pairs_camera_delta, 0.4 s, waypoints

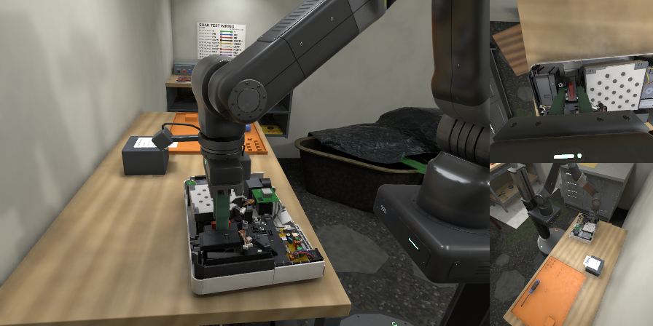R -41 93 505, -4 91 42, -22 -41 88, 23. Camera 379, 5 -91 -41

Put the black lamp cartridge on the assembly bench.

position x=+0 y=+9 z=+3 rotation rx=-0.1 ry=+0.0 rz=+0.1 grip=+10
